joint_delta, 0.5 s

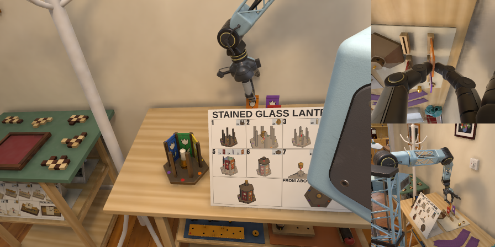R joints 43 87 35 70 102 -54 -109, 732 -388 129, -14 -26 -96, 67 -73 10, 0, tips 0 -13 177, 30 124 157, 0 10 179, -30 124 157. Torso joints 885. Camera 143 308 680, 69 -42 -60, -59 -79 -13

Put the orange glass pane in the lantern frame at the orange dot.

R505479505521503494504501t500506496i500487510m500490494r500486511
